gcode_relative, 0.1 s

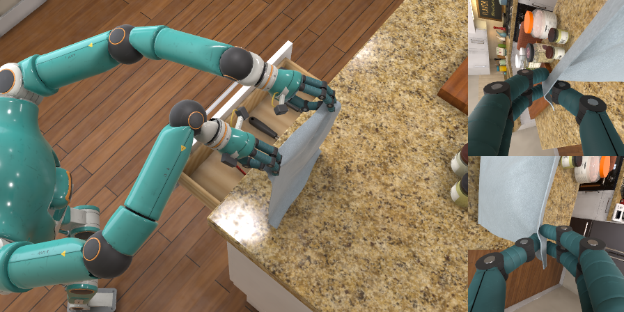R 694 -95 521, 72 -19 -67, 63 -23 74, 0, tips 0 -10 145, 12 1 145, -12 2 146. L 835 49 518, 87 -26 -42, -43 1 -90, 0, tips 0 5 147, 12 -5 147, -12 -6 148. Camera 581 -570 1591, 3 43 -90, 100 -8 -1

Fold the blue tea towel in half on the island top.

T1 G91 G1 X-5.4 Y-14.8 Z2.2 A0.5 B0.2 C0.0 S0.3
T2 G91 G1 X-6.4 Y-14.2 Z2.7 A-0.8 B-0.3 C-0.2 S0.0
